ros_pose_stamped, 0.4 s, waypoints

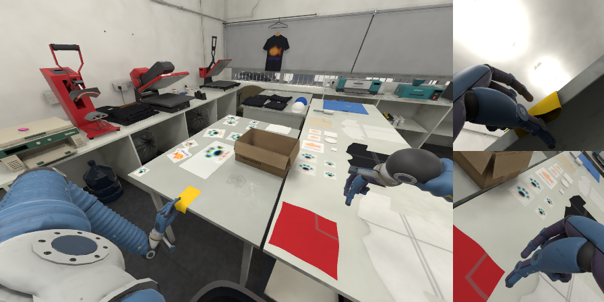R 619 -159 202, -9 9 -99, 99 9 -8, 17, tips 17 18 144, 15 67 142, 6 33 80, -9 31 70. L 403 507 -8, 100 -5 8, 8 0 -100, 39, tips 16 -3 143, 15 -80 142, 6 -34 80, -9 -31 71. Camera 77 46 648, 73 41 -54, 49 -87 -1
right_pose: {position: {x: 0.6189, y: -0.1593, z: 0.2020}, orientation: {x: -0.675, y: -0.735, z: 0.000, w: 0.063}}
right_gripper: {position: 0.0167}
right_thumb: {thumb_x: 0.0169, thumb_y: 0.0184, thumb_z: 0.1445}
right_index: {index_x: 0.0151, index_y: 0.0668, index_z: 0.1421}
right_middle: {middle_x: 0.0063, middle_y: 0.0333, middle_z: 0.0803}
right_ring: {ring_x: -0.0087, ring_y: 0.0311, ring_z: 0.0704}
left_pose: {position: {x: 0.4026, y: 0.5074, z: -0.0085}, orientation: {x: -0.465, y: 0.492, z: -0.533, w: 0.509}}
left_gripper: {position: 0.0385}
left_thumb: {thumb_x: 0.0156, thumb_y: -0.0032, thumb_z: 0.1434}
left_index: {index_x: 0.0149, index_y: -0.0796, index_z: 0.1421}
left_middle: {middle_x: 0.0061, middle_y: -0.0339, middle_z: 0.0803}
left_ring: {ring_x: -0.0086, ring_y: -0.0313, ring_z: 0.0708}

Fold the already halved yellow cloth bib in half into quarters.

right_pose: {position: {x: 0.6191, y: -0.1592, z: 0.2020}, orientation: {x: -0.675, y: -0.735, z: -0.001, w: 0.063}}
right_gripper: {position: 0.0184}
right_thumb: {thumb_x: 0.0150, thumb_y: 0.0157, thumb_z: 0.1439}
right_index: {index_x: 0.0150, index_y: 0.0667, index_z: 0.1427}
right_middle: {middle_x: 0.0066, middle_y: 0.0347, middle_z: 0.0808}
right_ring: {ring_x: -0.0087, ring_y: 0.0311, ring_z: 0.0705}
left_pose: {position: {x: 0.3727, y: 0.5067, z: 0.0090}, orientation: {x: -0.465, y: 0.492, z: -0.532, w: 0.508}}
left_gripper: {position: 0.0386}
left_thumb: {thumb_x: 0.0151, thumb_y: -0.0030, thumb_z: 0.1434}
left_middle: {middle_x: 0.0070, middle_y: -0.0346, middle_z: 0.0799}
